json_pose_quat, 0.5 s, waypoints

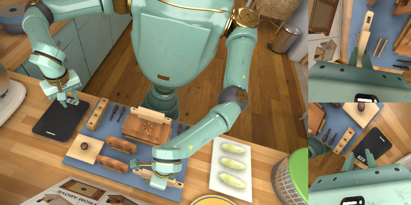R 452 -290 188, 0 0 -100, 81 -59 0, 34. L 586 101 86, 0 0 -100, -100 0 0, 14. Base. Camera 755 74 758, -58 -9 -81, -28 96 9
{"right": {"position": [0.452, -0.290, 0.188], "rotation": [0.001, -0.891, -0.455, -0.001], "gripper": 0.034}, "left": {"position": [0.586, 0.101, 0.086], "rotation": [0.000, -0.707, 0.707, 0.001], "gripper": 0.014}, "base": [0.000, 0.000, 0.000]}

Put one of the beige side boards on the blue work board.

{"left": {"position": [0.585, 0.102, 0.077], "rotation": [0.000, -0.707, 0.707, 0.000], "gripper": 0.000}}
